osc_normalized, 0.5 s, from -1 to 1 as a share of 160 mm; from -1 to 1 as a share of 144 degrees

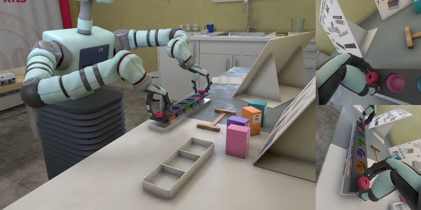R 608 -182 60, 0 1 -100, 59 81 0, 33, tips 13 17 104, 20 62 105, 5 62 105. L 627 127 59, 0 -1 -100, -75 -66 0, 33, tips 13 -17 104, 20 -62 105, 6 -62 105. Base. Camera 1070 -880 384, -52 79 -33, 84 54 -5

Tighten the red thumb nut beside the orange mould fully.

[0.001, 0.003, 0.000, 0.000, -0.003, 0.001, 0.19, 0.000, 0.000, 0.000, 0.000, 0.000, 0.000, 0.000, 0.000, 0.000, 0.003, 0.003, -0.001, -0.001, 0.000, 0.009, 0.19, 0.000, 0.000, 0.000, 0.000, 0.000, 0.000, 0.000, 0.000, 0.000, 0.000, 0.000, 0.000]
